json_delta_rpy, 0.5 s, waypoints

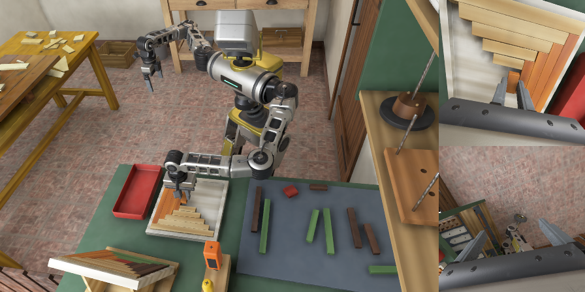R 199 -453 175, 0 0 -100, -87 -50 0, 110. L 504 107 60, 0 0 -100, 57 -82 0, 21. Base. Camera 828 750 1049, -44 -53 -72, -71 70 -8

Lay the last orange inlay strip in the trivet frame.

{"right": {"position": {"x": -0.1, "y": 0.1, "z": 0.0}}, "left": {"position": {"x": 2.1, "y": 0.4, "z": -6.6}, "rotation": {"roll": 0.1, "pitch": 0.1, "yaw": 0.1}, "grip": 0.11}}
